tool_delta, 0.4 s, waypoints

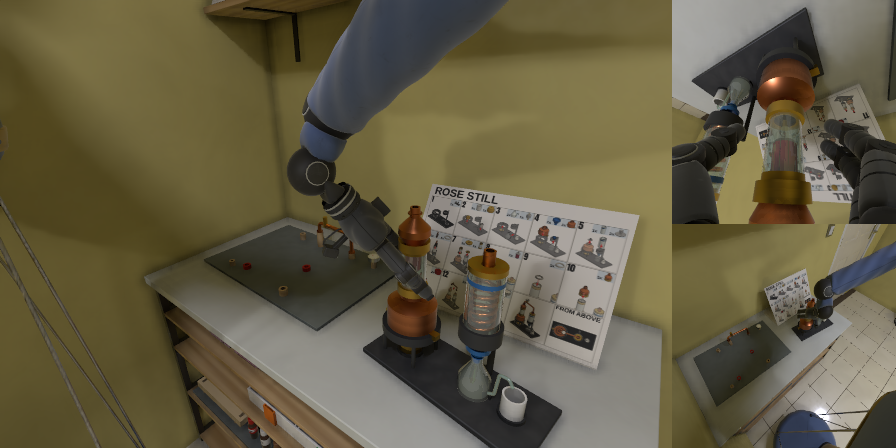R 118 338 569, 62 78 11, -17 -1 99, 102, tips 0 -63 177, 15 62 178, -15 61 178. Base. Camera 535, -2 38 92, 100 5 0

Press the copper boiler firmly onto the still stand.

R528499537500498501509t500495500i500505500m500505500 B500500500
